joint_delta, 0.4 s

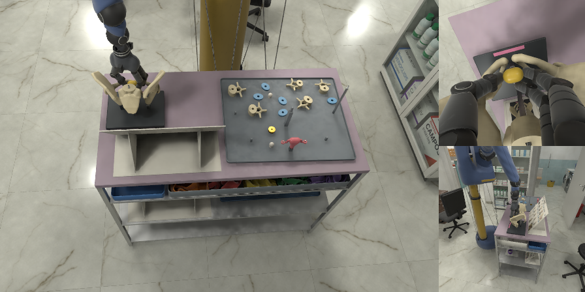R joints 32 119 -96 119 -26 0 52, 131 -783 1003, 1 2 -100, 82 58 2, 27, tips 0 -27 177, 15 29 178, -15 17 176. Torso joints 939. Base. Camera 1033 -1203 2159, -34 38 -86, 66 75 6

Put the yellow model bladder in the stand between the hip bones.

R500493496497504496500485t500509497i500486496m500500500 B500500500
